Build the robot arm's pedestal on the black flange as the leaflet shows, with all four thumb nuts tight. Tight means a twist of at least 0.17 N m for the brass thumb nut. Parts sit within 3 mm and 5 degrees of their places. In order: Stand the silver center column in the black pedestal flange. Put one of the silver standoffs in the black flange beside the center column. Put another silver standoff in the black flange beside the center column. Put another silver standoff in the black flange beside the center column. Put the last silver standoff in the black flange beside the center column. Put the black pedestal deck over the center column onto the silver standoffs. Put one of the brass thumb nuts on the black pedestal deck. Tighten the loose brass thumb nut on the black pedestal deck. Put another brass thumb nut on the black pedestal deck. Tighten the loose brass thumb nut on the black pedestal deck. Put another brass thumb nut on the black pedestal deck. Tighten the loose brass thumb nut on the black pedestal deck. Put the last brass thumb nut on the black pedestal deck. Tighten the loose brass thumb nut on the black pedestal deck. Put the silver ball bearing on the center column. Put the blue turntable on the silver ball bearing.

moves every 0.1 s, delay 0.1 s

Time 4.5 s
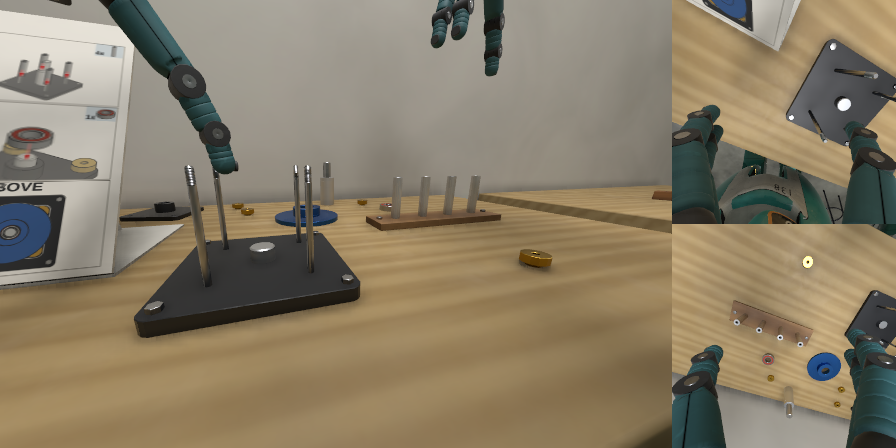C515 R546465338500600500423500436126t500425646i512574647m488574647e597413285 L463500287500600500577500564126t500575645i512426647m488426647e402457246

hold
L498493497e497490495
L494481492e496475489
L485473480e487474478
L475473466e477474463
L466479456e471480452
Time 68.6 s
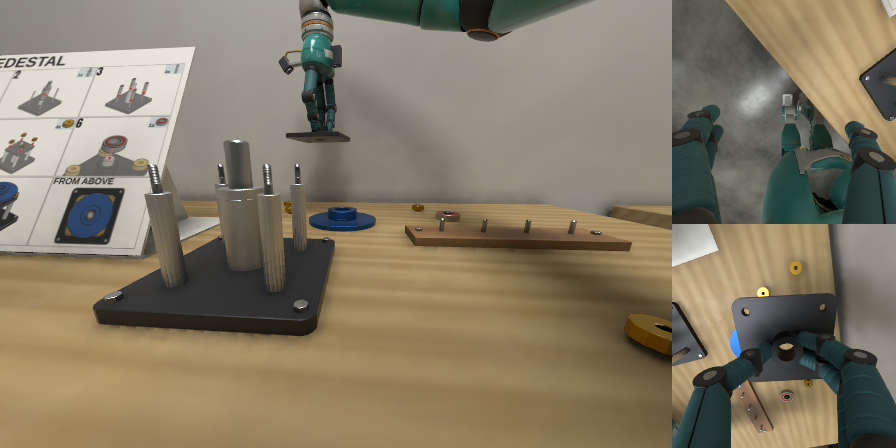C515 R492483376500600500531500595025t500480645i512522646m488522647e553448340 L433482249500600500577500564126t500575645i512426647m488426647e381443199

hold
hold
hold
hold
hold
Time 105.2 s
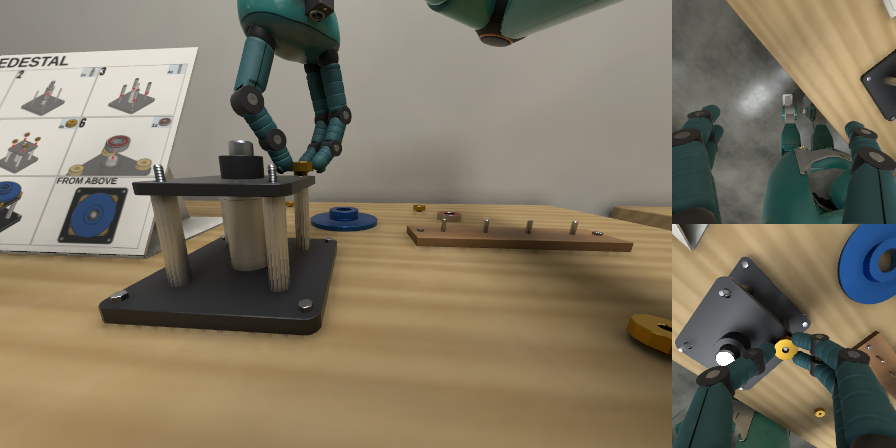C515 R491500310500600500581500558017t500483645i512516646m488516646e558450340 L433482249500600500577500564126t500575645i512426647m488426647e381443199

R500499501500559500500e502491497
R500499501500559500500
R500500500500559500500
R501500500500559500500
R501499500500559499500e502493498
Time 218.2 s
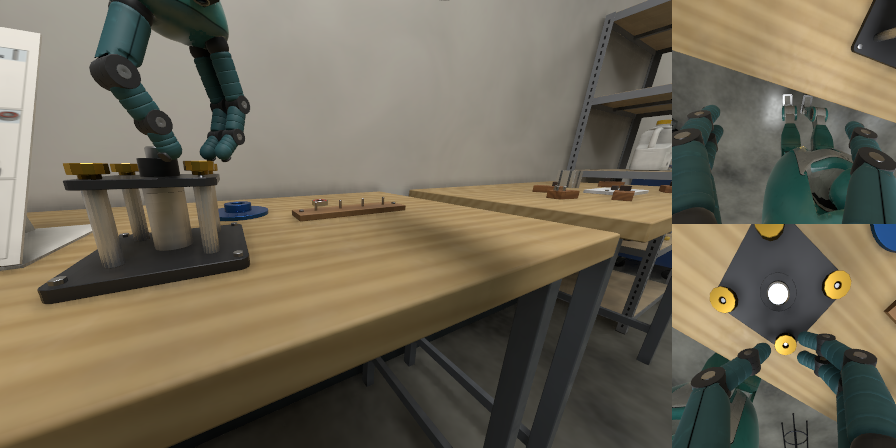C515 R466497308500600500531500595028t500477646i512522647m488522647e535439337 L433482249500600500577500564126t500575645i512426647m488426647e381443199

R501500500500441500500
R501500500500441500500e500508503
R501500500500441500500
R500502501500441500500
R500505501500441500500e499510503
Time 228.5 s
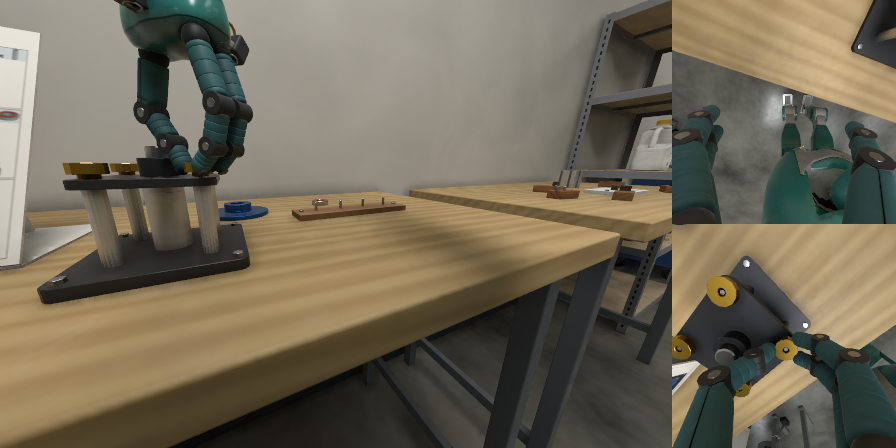C515 R466500309500600500592500460016t500483646i512517646m488517647e536435335 L433483249500600500577500564126t500575645i512426647m488426647e381443199

R501499500500558499500e501489495
R501500500500559499500
R501500500500560500500
R501499499500559500500e502488494
R501499499500559500500
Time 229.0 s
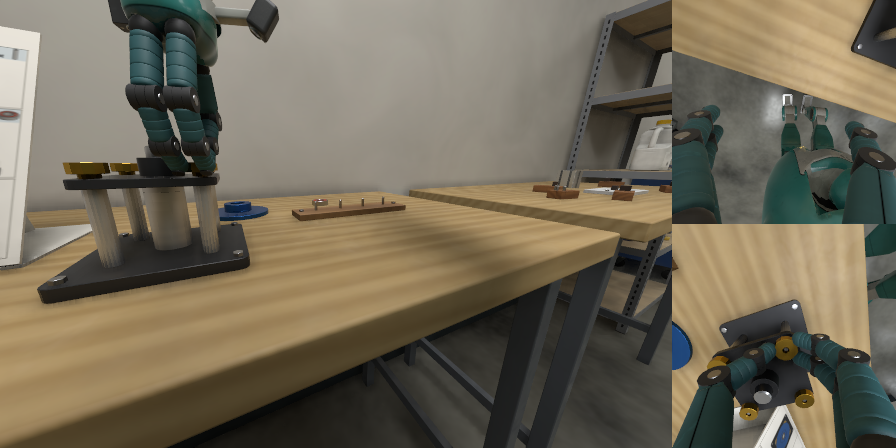C515 R467500309500600500505500400016t500483646i512517646m488517647e536430333 L433482249500600500577500564126t500575645i512426647m488426647e381443199

R501500499500558500500
R501500499500555500500
R501499499500534500500
R500500499500513500500
hold
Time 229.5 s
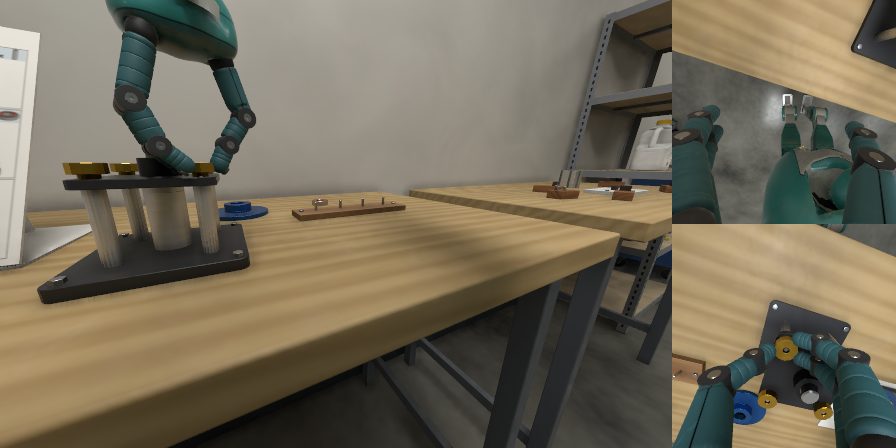C515 R467500309500600500428500430016t500483646i512517646m488517647e537425330 L433482249500600500577500564126t500575645i512426647m488426647e381443199

hold
R500498499t500509497i500493498m500493498e499496497
R500496499500496500500t500503499i500498499m500498499
R500494499500475500500t500499500i500501500m500501500
R500493500500453500500t500498500i500502500m500502500
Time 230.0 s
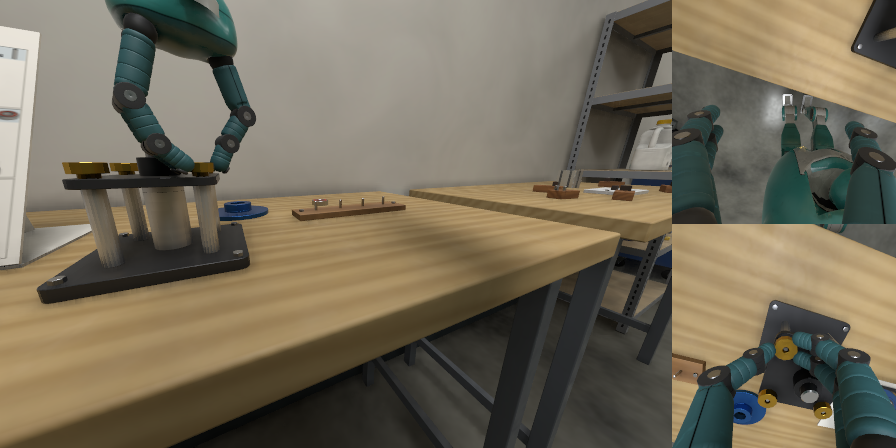C515 R467499309500600500433500426018t500482646i512517647m488517647e537424329 L433482249500600500577500564126t500575645i512426647m488426647e381443199

R499494500500443500500t500497499i500504500m500504500
R499497500500442500500t500495500i500505500m500505500e499509505
R499499501500441500500
R500500500500441500500i500502500m500502500
R500500500500442500500t500499500e499508504
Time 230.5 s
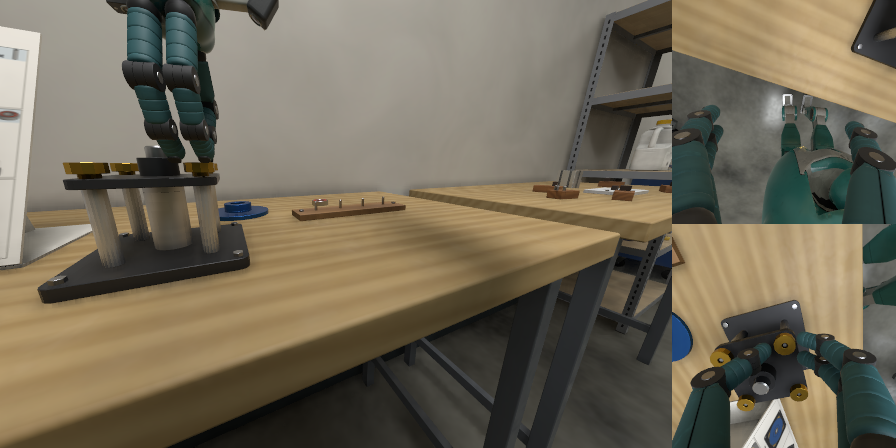C515 R467497309500600500533499406027t500477646i512522647m488522647e537429332 L433482249500600500577500564126t500575645i512426647m488426647e381443199

R499500500500441500500
R499500499500441500500
R500500499500442500500
R500500500500442500500e499509504
R500500500500441500500
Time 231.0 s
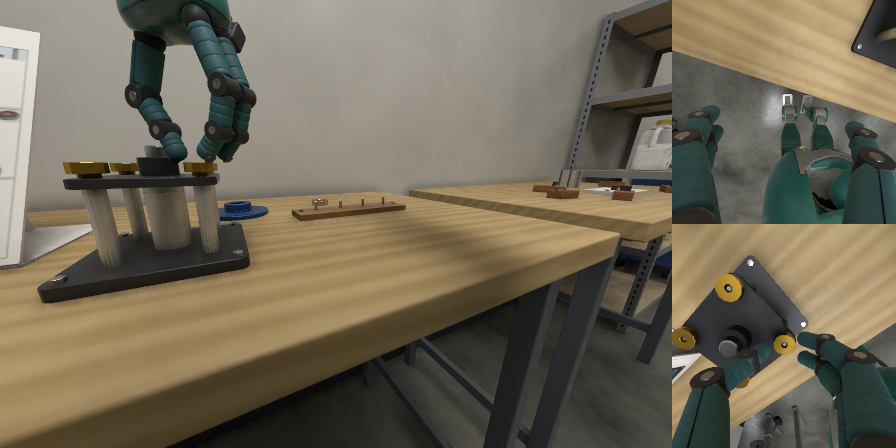C515 R466497308500600500599500487028t500477646i512522647m488522647e536435335 L433482249500600500577500564126t500575645i512426647m488426647e381443199

R500500499500441500500e498508503
R500500499500441500500
R500500499500440500500
R501501499499441500500e500508503
R501500500499441500500
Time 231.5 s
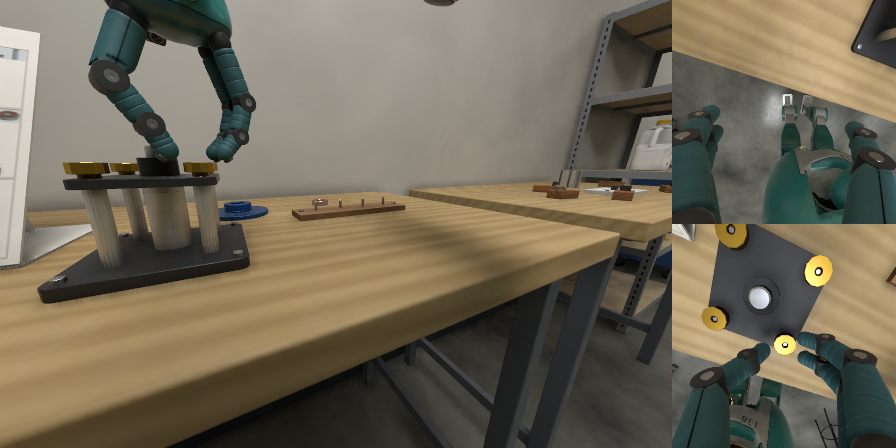C515 R466497308500600500555500583028t500477646i512522647m488522647e535440337 L433482249500600500577500564126t500575645i512426647m488426647e381443199

R501499500500441500500
R501500500500441500500e499509503
R501501500500441500500
R500503500500441500500
R500505500500441500500e499510503
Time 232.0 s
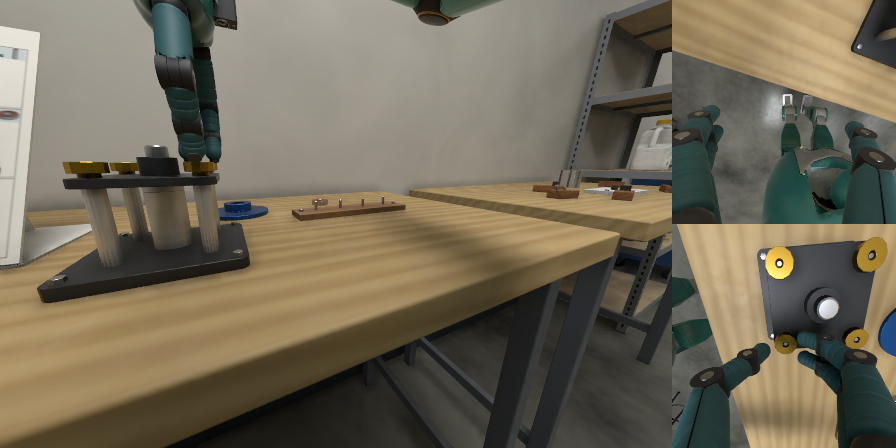C515 R467497308500600500450500587028t500477646i512522647m488522647e535445339 L433482249500600500577500564126t500575645i512426647m488426647e381443200

R501506501500442500500e500507503
R501506501500446500500
R500504501500466500500
R499501500500488500500
hold
